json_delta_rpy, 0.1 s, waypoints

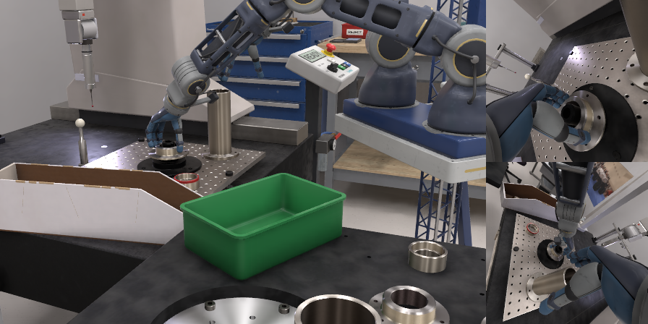R 536 -291 252, 0 0 -100, 100 0 0, 81, tips 13 -10 103, 18 89 104, 3 89 105, -11 90 102. L 737 -299 89, 0 0 -100, -47 88 0, 67, tips 13 0 104, 18 -79 105, 3 -80 105, -10 -80 102. Camera 1032 1000 481, -34 -89 -32, -93 36 -1

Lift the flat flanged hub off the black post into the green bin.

{"right": {"position": {"x": 0.1, "y": 0.7, "z": 0.8}, "rotation": {"roll": 0.0, "pitch": -0.1, "yaw": 0.0}}, "left": {"position": {"x": -0.1, "y": -0.5, "z": -0.9}, "grip": 0.73, "thumb": {"thumb_x": 0.0, "thumb_y": -4.2, "thumb_z": 0.0}, "index": {"index_x": 0.0, "index_y": 4.9, "index_z": 0.0}, "middle": {"middle_x": 0.0, "middle_y": 4.9, "middle_z": 0.0}, "ring": {"ring_x": 0.0, "ring_y": 4.9, "ring_z": 0.0}}}
